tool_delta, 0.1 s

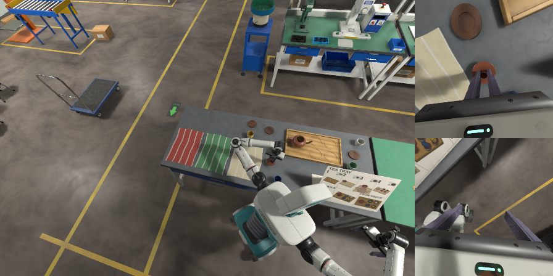R 811 1326 39, 0 100 0, 47 0 -88, 128. L 406 1437 620, 0 100 0, 87 0 -50, 18. Base. Camera 2284, -7 85 52, 100 8 0

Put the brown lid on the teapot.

R500500500 L506503474500500500490 B500500500
